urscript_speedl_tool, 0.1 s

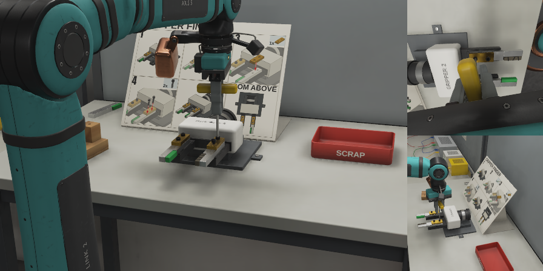R 22 388 1264, 0 100 0, -15 0 -99, 17. Base. Camera 536, -1 34 94, 100 2 0

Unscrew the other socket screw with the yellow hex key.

speedl(in_tool([-0.001, -0.001, -0.021, -0.02, -0.01, -1.05]), a=5)
rq_move(255)
set_base([0.000, 0.000, 0.00])
